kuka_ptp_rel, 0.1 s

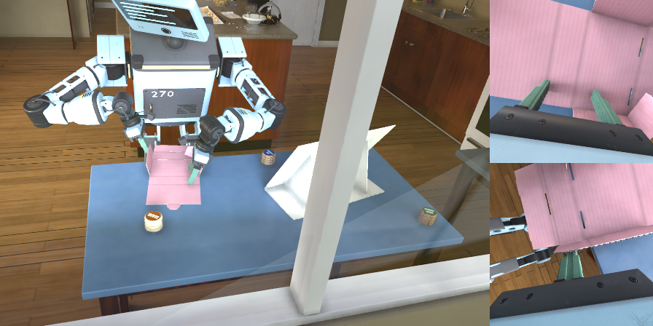R joints 87 55 -66 143 72 -80 1, 340 -135 30, 6 37 -93, 99 -14 1, 0. L joints 102 23 -75 93 83 -80 -33, 517 16 16, -5 -34 -94, -99 15 0, 80. Torso joints 331. Base. Camera 1790 -167 882, -81 25 -53, 24 97 8

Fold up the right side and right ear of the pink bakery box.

R: PTP_REL {A1 0.02, A2 -0.27, A3 -0.10, A4 0.12, A5 0.05, A6 -0.27, A7 0.41}
R: GRIP(0.1)
L: GRIP(80.0)
